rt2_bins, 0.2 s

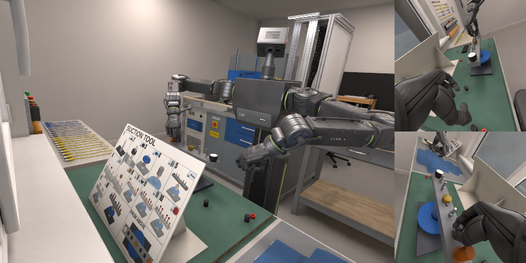R 443 -173 977, -12 12 -99, 69 73 0, 4, tips 13 30 104, 20 46 106, 5 46 105, -8 34 52, -18 33 48. L 440 211 982, -21 -15 -96, -57 82 0, 17, tips 14 -19 90, 14 -60 92, 5 -37 62, -8 -34 55, -18 -33 50. Base. Camera 998 534 1273, -66 -70 -27, -74 67 8

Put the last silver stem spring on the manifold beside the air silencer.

0 128 128 130 128 128 128 255 128 128 128 128 128 128 128 128 128 128 128 128 128 128 128 128 128 128 128 128 128 200 128 128 128 128 128 128 128 128 128 128 128 128 128 128 128 128 128 128
